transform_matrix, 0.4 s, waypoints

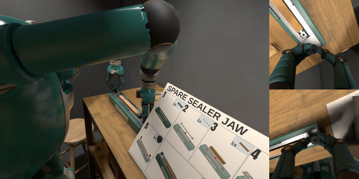R 439 -64 77, 0 0 -100, -14 -99 0, 14, tips 0 -15 144, 12 14 146, -12 16 146. L 379 246 80, 1 0 -100, -89 46 -1, 13, tips 0 16 144, 12 -15 146, -12 -14 146. Base. Camera 182 -606 486, 31 85 -42, 94 -32 5
right matrix: 0.989 -0.145 0.004 0.439 -0.145 -0.989 -0.001 -0.064 0.004 0.000 -1.000 0.077; gripper: 0.014; thumb: 0.000 -0.015 0.144; index: 0.012 0.014 0.146; middle: -0.012 0.016 0.146
left matrix: -0.462 -0.887 0.008 0.379 -0.887 0.462 -0.003 0.246 -0.001 -0.009 -1.000 0.080; gripper: 0.013; thumb: 0.000 0.016 0.144; index: 0.012 -0.015 0.146; middle: -0.012 -0.014 0.146
base: 0.000 0.000 0.000

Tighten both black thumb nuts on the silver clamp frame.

right matrix: 0.986 0.166 0.001 0.438 0.166 -0.986 -0.001 -0.065 0.001 0.001 -1.000 0.084; gripper: 0.018; thumb: 0.000 -0.019 0.144; index: 0.012 0.017 0.146; middle: -0.012 0.019 0.146
left matrix: -0.155 -0.988 0.002 0.379 -0.988 0.155 0.002 0.246 -0.002 -0.002 -1.000 0.087; gripper: 0.018; thumb: 0.000 0.019 0.144; index: 0.012 -0.018 0.146; middle: -0.012 -0.017 0.146
